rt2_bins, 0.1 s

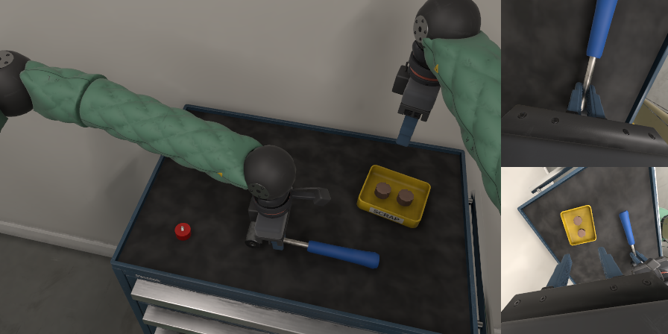R 817 -435 226, 0 0 -100, -100 8 0, 50. L 637 -266 21, 3 -12 -99, -99 -14 -1, 10. Camera 177 -386 817, 59 23 -77, 36 -93 0

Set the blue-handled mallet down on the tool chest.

0 128 128 128 128 128 128 138 128 128 127 128 128 128 255
